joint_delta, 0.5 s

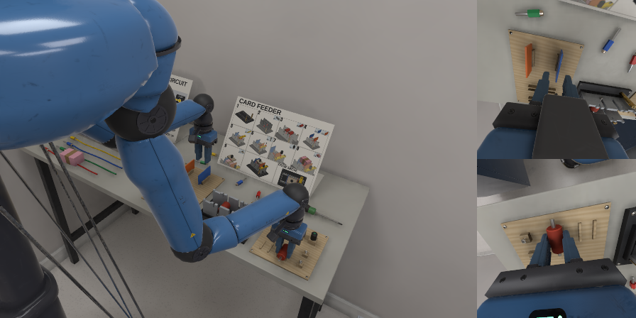R joints 26 7 88 0 -95 -25, 441 -389 27, 0 0 -100, 1 100 0, 26. L joints -19 35 61 0 -97 18, 609 38 117, -1 0 -100, 0 -100 0, 30. Torso joints 802. Base. Camera -264 -582 855, 73 39 -57, 50 -86 5

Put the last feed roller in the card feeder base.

R476498587500415524474 B500500500
